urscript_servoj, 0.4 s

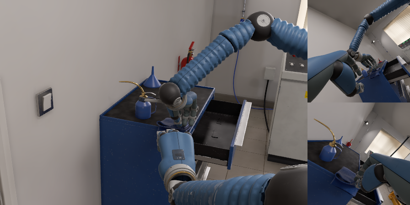R joints 113 0 34 73 103 98 -34, 730 -287 210, -3 -35 -94, -5 -94 35, 0, tips 27 66 198, 39 86 201, 7 75 197, -22 81 194. L joints 104 51 45 109 -110 33 13, 650 76 247, 32 -70 -64, -27 58 -77, 35, tips 26 -45 198, 37 -105 200, 7 -105 199, -22 -106 194. Torso joints 334. Camera 411 1042 840, 30 -88 -37, -94 -33 4
servoj([1.9792, 0.0054, 0.5918, 1.2780, 1.8006, 1.7165, -0.5904]) # right
rq_move(255) # right
set_thumb([0.027, 0.066, 0.198]) # right
set_index([0.039, 0.086, 0.201]) # right
set_middle([0.007, 0.075, 0.197]) # right
set_ring([-0.022, 0.081, 0.194]) # right
servoj([1.8147, 0.8894, 0.7872, 1.9107, -1.9127, 0.5825, 0.2306]) # left
rq_move(198) # left
set_thumb([0.026, -0.045, 0.198]) # left
set_index([0.037, -0.105, 0.200]) # left
set_middle([0.007, -0.105, 0.199]) # left
set_ring([-0.022, -0.106, 0.194]) # left
set_torso([0.334])

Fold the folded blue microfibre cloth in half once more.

servoj([1.8499, -0.1509, 0.5008, 1.1275, 1.7574, 1.8534, -0.5833]) # right
set_thumb([0.031, 0.098, 0.184]) # right
set_index([0.036, 0.064, 0.192]) # right
set_middle([0.008, 0.071, 0.194]) # right
set_ring([-0.022, 0.082, 0.194]) # right
servoj([1.8142, 0.8895, 0.7886, 1.9123, -1.9109, 0.5814, 0.2279]) # left
